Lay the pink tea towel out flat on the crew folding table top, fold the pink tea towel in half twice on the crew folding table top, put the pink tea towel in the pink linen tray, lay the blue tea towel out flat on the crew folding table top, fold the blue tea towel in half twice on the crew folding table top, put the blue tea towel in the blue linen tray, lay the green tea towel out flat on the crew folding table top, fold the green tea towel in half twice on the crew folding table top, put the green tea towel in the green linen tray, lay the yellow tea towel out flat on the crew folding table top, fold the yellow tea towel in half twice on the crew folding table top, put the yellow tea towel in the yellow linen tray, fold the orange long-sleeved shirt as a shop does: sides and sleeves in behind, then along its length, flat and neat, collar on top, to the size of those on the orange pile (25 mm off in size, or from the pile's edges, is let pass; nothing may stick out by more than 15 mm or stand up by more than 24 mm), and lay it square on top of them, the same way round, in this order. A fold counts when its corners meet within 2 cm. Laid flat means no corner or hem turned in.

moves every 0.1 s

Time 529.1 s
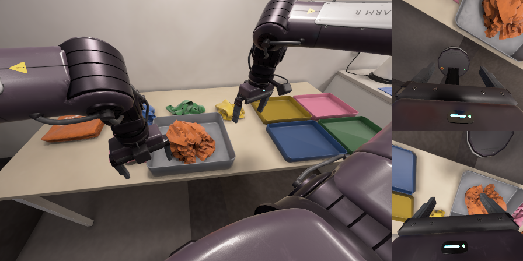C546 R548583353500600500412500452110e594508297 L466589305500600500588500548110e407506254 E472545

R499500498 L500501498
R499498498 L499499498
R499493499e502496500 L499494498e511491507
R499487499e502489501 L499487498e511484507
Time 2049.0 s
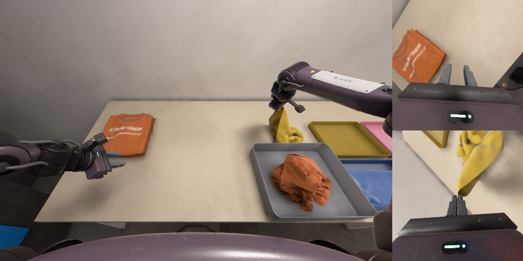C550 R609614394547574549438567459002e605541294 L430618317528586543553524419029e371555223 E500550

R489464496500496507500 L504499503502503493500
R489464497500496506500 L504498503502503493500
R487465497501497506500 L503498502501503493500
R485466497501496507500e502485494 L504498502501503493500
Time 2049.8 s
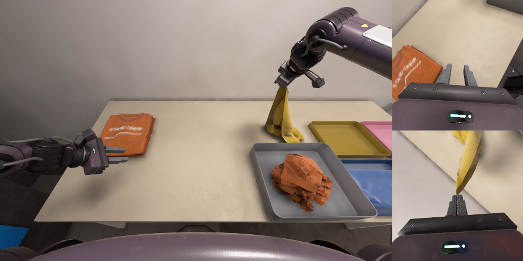C550 R594583392524580556431554452002e610529286 L433615320551574543549516414029e371556220 E500550

R473468494501495509500 L505498503501504491500
R472467493501495509500 L505498503501504491500
R473467494501495508500 L505498504502504491500
R473467495501495508500 L505498503502504491500
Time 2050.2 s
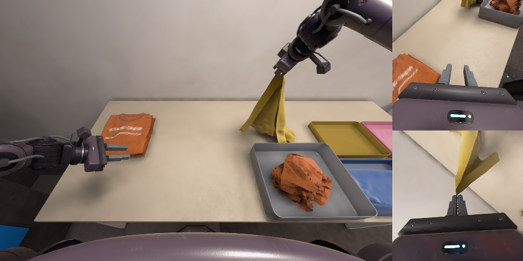C550 R582568389509581558428546447002e610526285 L435614322564565541545511412029e371556221 E500550

R473466495501495509500e493484499 L505498502502504491500
R473466494501495509500e492478496 L505497503502504491500
R473467492501494509500e492477494 L505497503502504491500
R471468490501494510500e493478493 L505497503502504490500
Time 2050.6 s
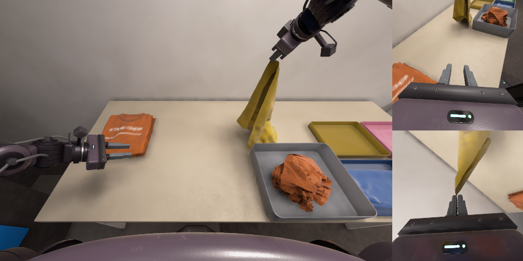C550 R570553387494580560427537442002e607518283 L438613324574555538541508409029e371556224 E500550

R472470489501494510500e495483492 L506497503501504490500
R473472488501494511500e498490494 L507497503501505490500
R473473487502493511500e500496496 L507497504502505490500
R473473486502493511500e501498497 L507497504502505489500
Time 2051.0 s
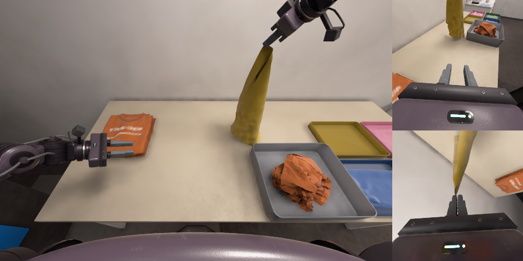C550 R557540383476576560428527436002e608514279 L440611326585542533535504406029e370555229 E500550

R473474486501493512500e500498498 L507496504502505489500
R473473486501493512500 L506496504502504489500
R473473485502493511500 L506497504502504489500
R474473484502494511500 L506497504502505489500
